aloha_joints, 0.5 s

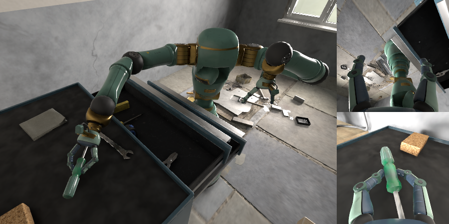R joints 115 49 -120 50 -94 18 -69, 653 -427 1003, 91 -18 -37, -15 -98 9, 15, tips 0 -17 96, 0 9 95. L joints 104 37 -67 106 -77 114 -17, 379 101 1010, 0 0 -100, 0 -100 0, 83, tips 0 50 96, 0 -49 97. Torso joints 276. Camera 878 -199 1391, -75 -2 -66, -3 100 0
[1.816, 0.641, -1.167, 1.847, -1.344, 1.994, -0.298, 1.00, 0.000, 0.050, 0.096, 0.000, -0.049, 0.097, 2.006, 0.855, -2.102, 0.869, -1.648, 0.310, -1.212, 0.18, 0.000, -0.017, 0.096, 0.000, 0.009, 0.095, 0.276]

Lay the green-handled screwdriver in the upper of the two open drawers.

[1.801, 0.636, -1.151, 1.844, -1.352, 2.004, -0.297, 1.00, 0.000, 0.050, 0.096, 0.000, -0.049, 0.097, 2.278, 1.203, -2.134, 1.521, -1.632, 0.426, -1.344, 0.00, 0.000, 0.003, 0.087, 0.000, -0.014, 0.081, 0.275]
